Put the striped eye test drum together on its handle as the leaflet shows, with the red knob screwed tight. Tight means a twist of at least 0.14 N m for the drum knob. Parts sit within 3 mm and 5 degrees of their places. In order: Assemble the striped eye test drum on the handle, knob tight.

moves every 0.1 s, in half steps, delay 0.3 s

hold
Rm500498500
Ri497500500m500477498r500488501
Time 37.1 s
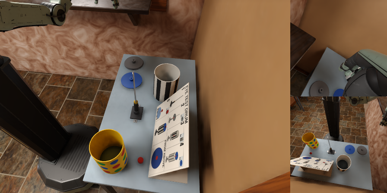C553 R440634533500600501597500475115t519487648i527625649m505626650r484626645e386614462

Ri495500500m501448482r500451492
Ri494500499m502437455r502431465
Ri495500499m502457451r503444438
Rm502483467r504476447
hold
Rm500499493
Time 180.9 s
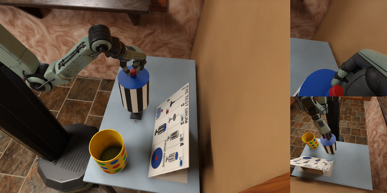C553 R486645397499600501588501547021t519533649i531573650m508575650r487552567e389637378

R497500496500574500500
R497500496499574502500
R497500496499574502500
R496500498499570502500
R496500498499564502500
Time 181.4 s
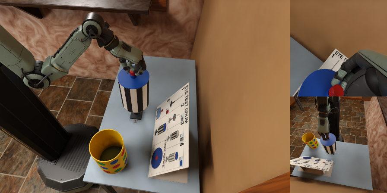C553 R487645397500600502597500477021t520534649i531573650m509575650r487552567e387638384

R496500498497552501500
R496498498499538502500
R496498498499522502500
hold
hold
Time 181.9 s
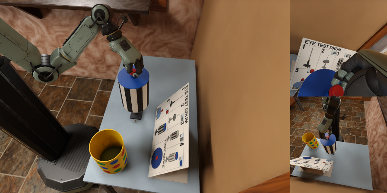C553 R487645396501600501568500427021t520534649i531573650m509575650r487552567e394635391

Rt500508498i499496499m499495498
Rt500502500i500499500m500499500
Rt500499500i500501500m500501500
hold
Rt500499500i500501500m500501500
Rm500501500
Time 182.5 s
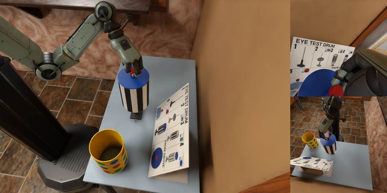C553 R486645396501600500563499422024t521532649i532575650m509576651r487552567e395635391

Rt500496500i500503500m500504500
Rt499494499i500510499m500509499r500498504
Rt499494499i499511499r500497507
Rt499497500i499507500r500498509
Rt500501500i499501500r500499507
Ri500499500r500500505
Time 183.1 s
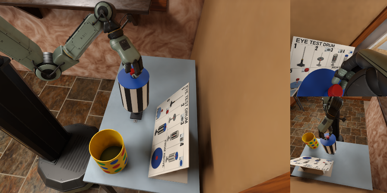C553 R486645396501600500563500423039t520526648i531584650m509584650r487550571e395635391

R500500500500496500500
R500500500500484500500
R500502500502468501500
R500502500502444501500
R500500500500426500500
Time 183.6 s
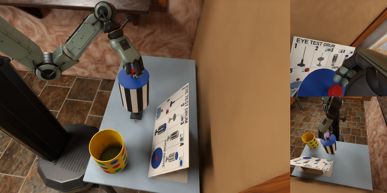C553 R486645396500600500566500425039t520527648i531585650m509585650r487549579e394635391

R500498500501420498500
R500500500501420498500
R499500502501422498500
R501500503503422499500
R502500501502422501500
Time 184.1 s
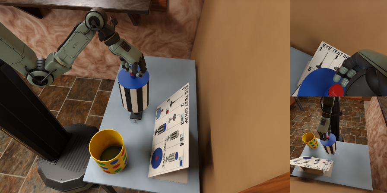C553 R486645397499600500599501484039t520527648i531585650m509585650r487549579e387638383

R500498500502420501500
R500498500502418501500
R500500500502418501500
R500500500502420501500
R500500500502428501500
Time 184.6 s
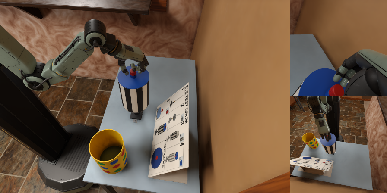C553 R486645397499600499582501557039t520527648i531585650m509585650r487549579e392636377

R500498500502442501500
R500498500502460501500
R500498500500476500500
hold
R500500500499498502500
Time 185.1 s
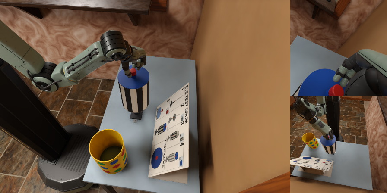C553 R485645397500600500535500594039t520527648i531585650m509585650r487549579e405631374

hold
Rt500502500i500498500m500497500
Rt500504500i500496500m500495500
Ri500496500m500495500
Rt499503500i500496500m500495500
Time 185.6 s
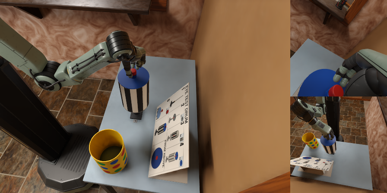C553 R485645397499600499531501595039t520527648i531585650m509585650r487549579e406631373

Rt499503500i500496500m500495500
Ri500496500m500495500
Rt500498500i500496500m500495500
Ri500496500m500499500
Ri500496500
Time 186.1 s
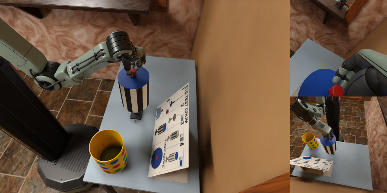C553 R485645397499600499531501595027t519532648i531578650m509576650r487549579e406631373

Ri500495500
R498500499i500495500
Rt500503500i500499500m500498500
Rt501508499i499498499m499496499r500500498
Rt501512498i499496498m499494498r500500496
